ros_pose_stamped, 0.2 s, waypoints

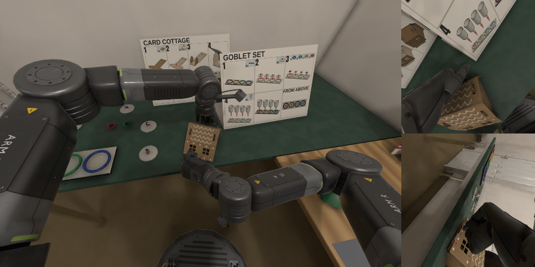R 413 38 32, 86 -2 -51, -1 100 -5, 0, tips 21 44 80, 17 47 124, 6 43 74, -10 40 66, -22 39 59. L 514 -3 46, -47 5 -88, -88 8 47, 0, tips 53 -100 82, 21 -102 125, 4 -101 126, -12 -102 122, -39 -122 87. Base. Head 3 40. Camera 164 4 472, 64 4 -77, 5 -100 -1
right_pose: {position: {x: 0.4131, y: 0.0378, z: 0.0315}, orientation: {x: -0.015, y: 0.867, z: -0.020, w: 0.497}}
right_gripper: {position: 0.0000}
right_thumb: {thumb_x: 0.0208, thumb_y: 0.0442, thumb_z: 0.0804}
right_index: {index_x: 0.0173, index_y: 0.0469, index_z: 0.1242}
right_middle: {middle_x: 0.0061, middle_y: 0.0434, middle_z: 0.0740}
right_ring: {ring_x: -0.0103, ring_y: 0.0401, ring_z: 0.0660}
right_little: {little_x: -0.0219, little_y: 0.0388, little_z: 0.0595}
left_pose: {position: {x: 0.5137, y: -0.0027, z: 0.0459}, orientation: {x: 0.653, y: -0.718, z: -0.182, w: 0.162}}
left_gripper: {position: 0.0000}
left_thumb: {thumb_x: 0.0527, thumb_y: -0.1004, thumb_z: 0.0817}
left_index: {index_x: 0.0210, index_y: -0.1020, index_z: 0.1254}
left_middle: {middle_x: 0.0040, middle_y: -0.1015, middle_z: 0.1257}
left_ring: {ring_x: -0.0125, ring_y: -0.1019, ring_z: 0.1217}
left_little: {little_x: -0.0395, little_y: -0.1221, little_z: 0.0866}
base: {forward: 0.0000, left: 0.0000, turn_left: 0.000}
head: {pan: 0.053, tilt: 0.699}

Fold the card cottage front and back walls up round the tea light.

right_pose: {position: {x: 0.4209, y: 0.0403, z: 0.0320}, orientation: {x: -0.007, y: 0.866, z: -0.024, w: 0.500}}
right_thumb: {thumb_x: 0.0208, thumb_y: 0.0444, thumb_z: 0.0805}
right_index: {index_x: 0.0170, index_y: 0.0478, index_z: 0.1248}
right_middle: {middle_x: 0.0060, middle_y: 0.0435, middle_z: 0.0738}
right_ring: {ring_x: -0.0104, ring_y: 0.0401, ring_z: 0.0669}
right_little: {little_x: -0.0218, little_y: 0.0386, little_z: 0.0598}
left_pose: {position: {x: 0.5142, y: -0.0027, z: 0.0455}, orientation: {x: 0.651, y: -0.719, z: -0.182, w: 0.162}}
left_gripper: {position: 0.0007}
left_thumb: {thumb_x: 0.0531, thumb_y: -0.1005, thumb_z: 0.0815}
left_index: {index_x: 0.0211, index_y: -0.1055, index_z: 0.1237}
left_middle: {middle_x: 0.0039, middle_y: -0.1013, middle_z: 0.1258}
left_ring: {ring_x: -0.0125, ring_y: -0.1017, ring_z: 0.1217}
left_little: {little_x: -0.0394, little_y: -0.1229, little_z: 0.0851}
base: {forward: -0.0001, left: -0.0002, turn_left: 0.000}
head: {pan: 0.050, tilt: 0.699}
